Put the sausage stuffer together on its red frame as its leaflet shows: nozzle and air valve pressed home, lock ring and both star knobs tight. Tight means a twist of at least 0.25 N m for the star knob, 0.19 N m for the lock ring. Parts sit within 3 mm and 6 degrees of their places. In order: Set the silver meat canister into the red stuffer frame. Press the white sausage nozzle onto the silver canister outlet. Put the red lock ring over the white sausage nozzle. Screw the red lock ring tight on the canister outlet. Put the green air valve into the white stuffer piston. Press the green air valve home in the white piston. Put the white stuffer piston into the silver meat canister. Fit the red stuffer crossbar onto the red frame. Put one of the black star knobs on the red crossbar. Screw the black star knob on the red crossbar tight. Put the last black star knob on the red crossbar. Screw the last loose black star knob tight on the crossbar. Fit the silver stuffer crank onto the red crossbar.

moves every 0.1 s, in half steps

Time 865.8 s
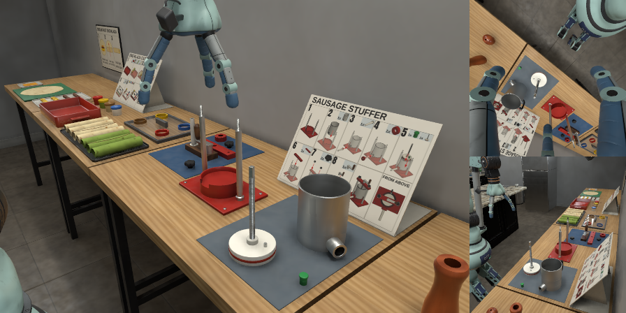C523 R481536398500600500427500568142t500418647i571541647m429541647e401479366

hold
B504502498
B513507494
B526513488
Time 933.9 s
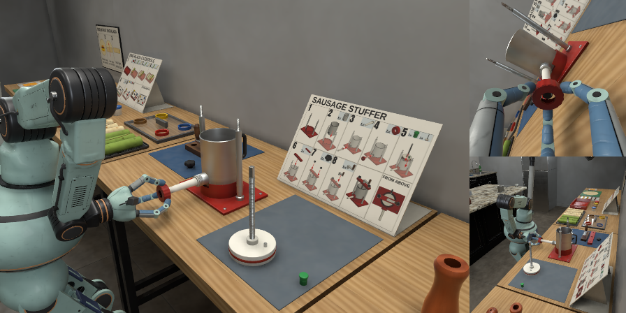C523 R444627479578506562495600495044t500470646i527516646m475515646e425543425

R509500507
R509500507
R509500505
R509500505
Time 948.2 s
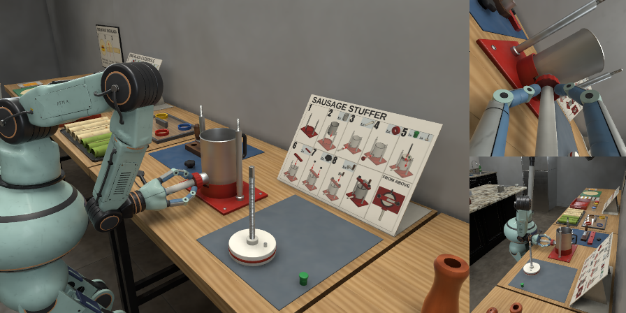C523 R461627491579501561551446433027t500478647i519510646m482511646e442545450

R506500502575500552500
R503500503575502552500
R503500503573500552500i501502500
R503500503572500554500
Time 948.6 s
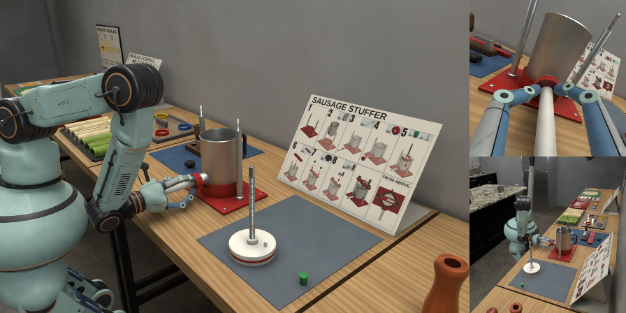C523 R461627491579499561560510421026t500479646i518510646m481511646e442546450

R504500501572500554500i501503501
R503500503573500552500i501502501m499499501
R503500503573500552500
R503500503573500552500
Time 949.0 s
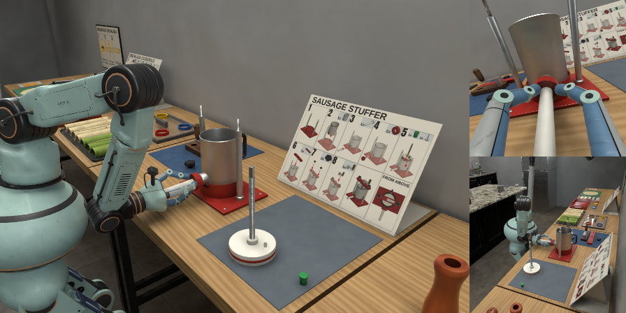C523 R462627491580499561541575447028t500478647i519511647m482512647e442546450

R503500503573500552500
R503500503573500552500m498498500
R503500503572500554500m498497500
R503498503572500554500
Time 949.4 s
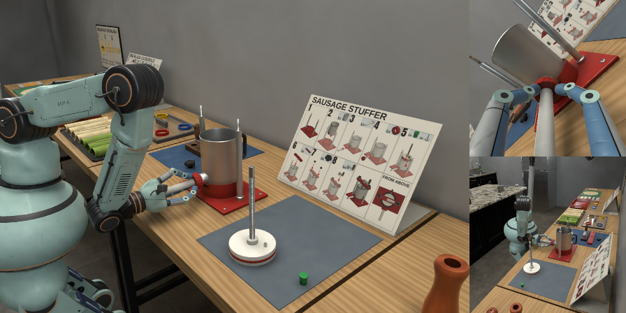C523 R462627491580500560504600495028t500478647i519511647m481511647e442546450

R503500503573500552500m498498500
R503500503573500552500i500501500
R503500503574500554500
R503500505557500541500
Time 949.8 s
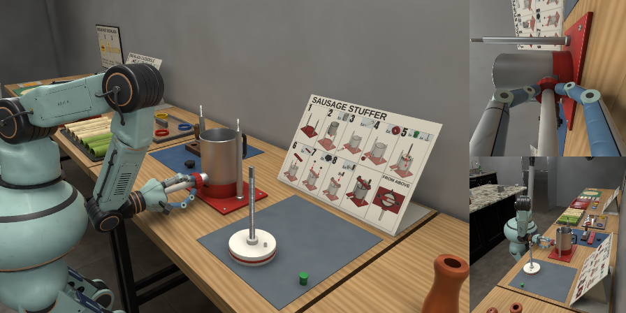C523 R462627491580500560468584544028t500478647i520510647m481511646e442546451

R503500505528500518500i499502500m500499501
R503500503
hold
Ri498501501
R501500502499500502500
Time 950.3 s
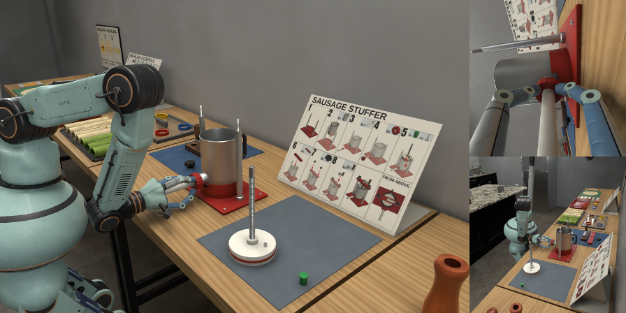C523 R462627491580499560464579550028t500478647i520511647m481510647e442546451

R496500501
R493500502482500491500i498502500m499500500
R496500501451500467500i499500500m500501500
R498500499429498449500i500499499m501501499
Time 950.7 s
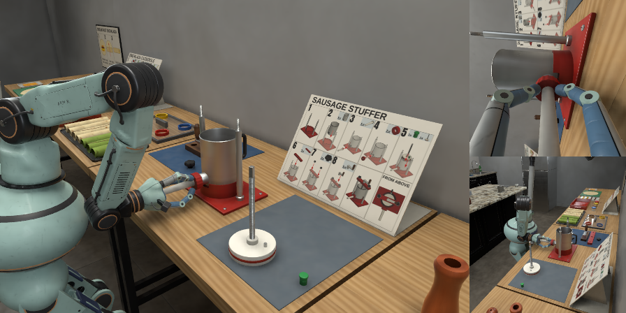C523 R461627491580501560477593529028t500478647i518512647m480510647e442545450

R499500498424498445500
R499500498422500445500
R500500500425500443500
R500502500425500443500
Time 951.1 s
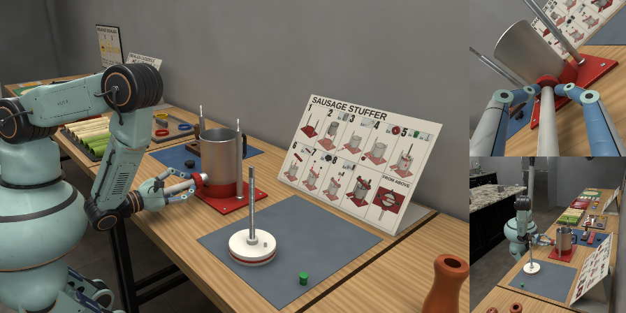C523 R460627491580500560520594473027t500478647i518511646m481511646e442546450

R500502500422500445500
R500500500422500445500
R502500501422498445500
R502500501423498443500
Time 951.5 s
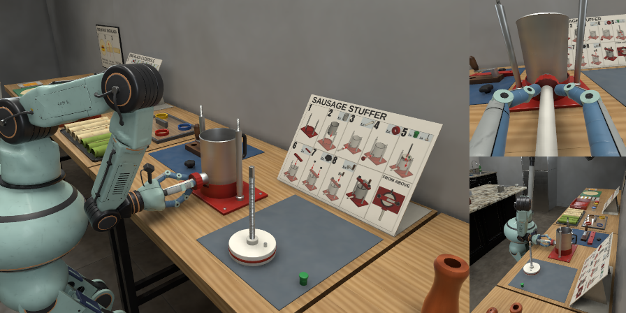C523 R461627491580501560552549430027t500478647i518511646m481511646e442546450

R500500500425500443500
R500500500422500445500
R500500500422500445500
R500500500422500445500
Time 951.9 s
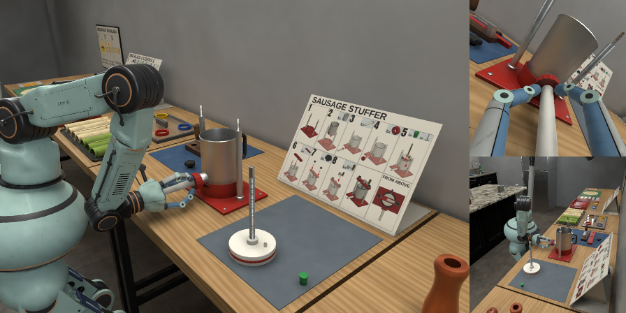C523 R461627491580500560559488420027t500478647i518511646m481511646e442546450

R500500500422500445500
R500500500424498445500
R500500500424498445500
R502500501440500456500
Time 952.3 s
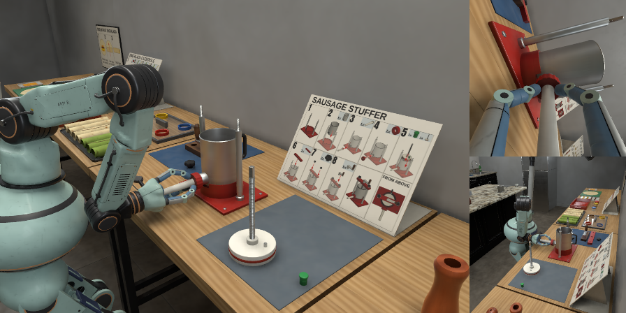C523 R461627491580500560537422450027t500478647i518511646m481511646e442546450

R502498501471500477500
R500500500
hold
hold
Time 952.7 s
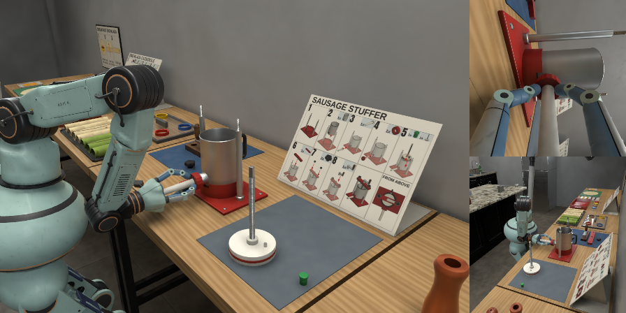C523 R461627491580500560533416456027t500478647i518511646m481511646e442547450

R503500503
R509500507
R510500507
R509498507i501500500
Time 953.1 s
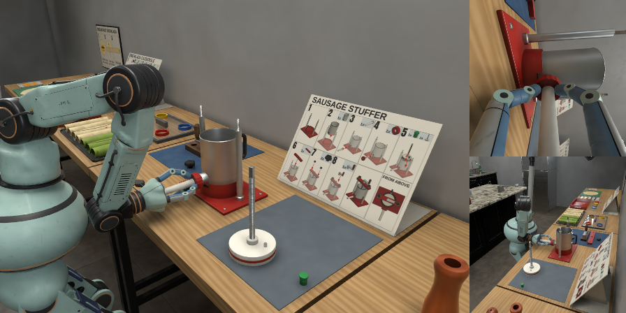C523 R461627492580500560533417456027t500478646i518511646m481511646e443546451

R505498504516500511500
R505500504543500531500
R503500503564500547500
R503500503571500551500
